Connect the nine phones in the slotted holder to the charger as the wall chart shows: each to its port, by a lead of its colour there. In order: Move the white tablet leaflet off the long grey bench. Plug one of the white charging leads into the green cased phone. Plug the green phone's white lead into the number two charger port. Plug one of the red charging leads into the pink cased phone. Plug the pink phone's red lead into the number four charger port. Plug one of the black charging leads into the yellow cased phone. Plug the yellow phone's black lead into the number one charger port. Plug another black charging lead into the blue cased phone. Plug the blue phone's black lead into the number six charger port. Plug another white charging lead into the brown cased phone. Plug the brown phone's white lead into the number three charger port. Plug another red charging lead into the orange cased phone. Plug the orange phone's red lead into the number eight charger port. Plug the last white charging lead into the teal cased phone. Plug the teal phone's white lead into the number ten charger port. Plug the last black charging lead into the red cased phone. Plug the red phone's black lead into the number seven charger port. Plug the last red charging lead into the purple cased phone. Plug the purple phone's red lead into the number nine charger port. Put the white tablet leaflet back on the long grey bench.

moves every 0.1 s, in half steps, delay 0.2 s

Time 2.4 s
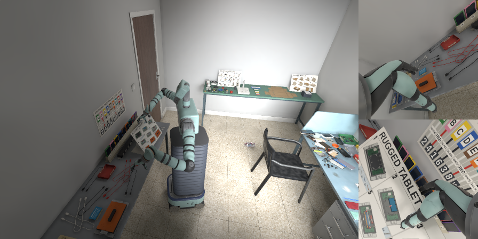C533 R397774659505600501400505496077t513494604i518583605m503585605e458709721 L425747475495600499599505510080t513510603i518411604m503411605e516739472

R497502490501516486500t500501500i500499500 L459438590500500516500e443472495
R499500492503516487500t500506501i500497500m500498500 L459440590499500514500e433466498
R499500492503516487500t500515500i500490500m500493500 L459438590499502514500e426466503
R499502492501516486500t500502499i500498499m500495500 L459436590500502516500e420468511
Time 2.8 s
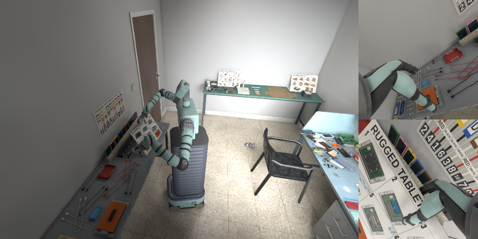C533 R396775657517599501402517510067t513500605i518579606m503581605e451710716 L414733497484599497598516510080t513510603i518411604m503411605e501731470

R498502493501516486500t500503499i500496499m500492500 L459436590500502516500e417470518
R498500493501516486500t500500499i500493499m500489500 L459438590500500516500e412472527
R498502493503516487500t500503500i500495500m500495500 L461442584500500516500e414476534
R499502492502514488500t500504500i500495500m500495500 L466448578500502513500e423478536
